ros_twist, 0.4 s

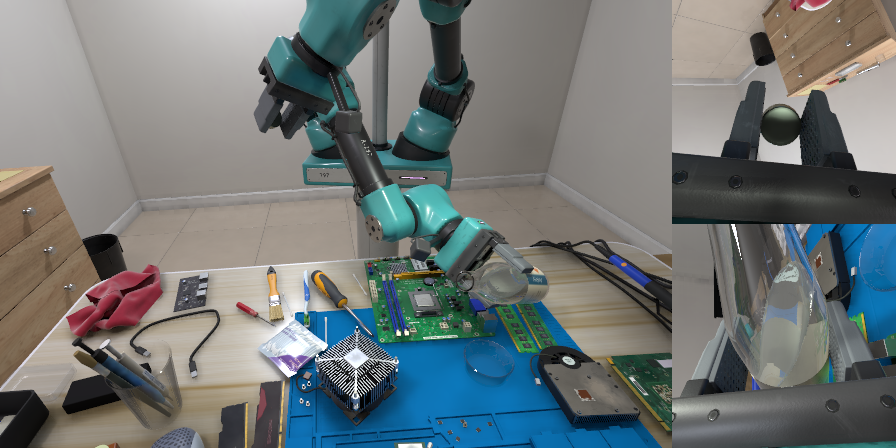R 754 262 861, 72 65 -25, 13 -48 -87, 61. L 726 -78 1094, -10 -65 -75, 69 -59 42, 30. Camera 1205 115 1205, -85 -20 -49, -20 98 -5

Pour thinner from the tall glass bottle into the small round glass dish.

right_twist: {linear: {x: -0.009, y: 0.058, z: -0.026}, angular: {x: 0.15, y: 0.16, z: 0.00}}
right_gripper: {position: 0.051}
left_twist: {linear: {x: 0.000, y: 0.000, z: 0.000}, angular: {x: 0.00, y: 0.00, z: 0.00}}
left_gripper: {position: 0.000}
